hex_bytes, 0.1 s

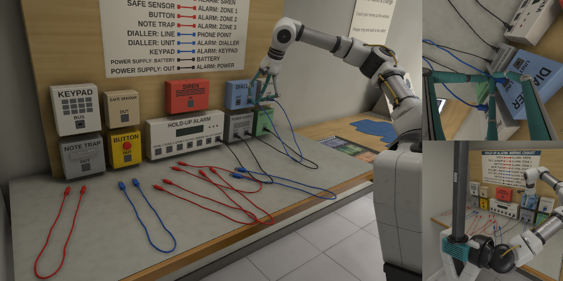R 199 302 1146, -19 94 28, -53 -34 78, 10, tips 0 -19 167, 7 3 198, -7 3 198. Base. Camera 495, 2 39 92, 100 -5 0

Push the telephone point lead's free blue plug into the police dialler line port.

7F9821802800800800EFF800800800800800800800800800800800800
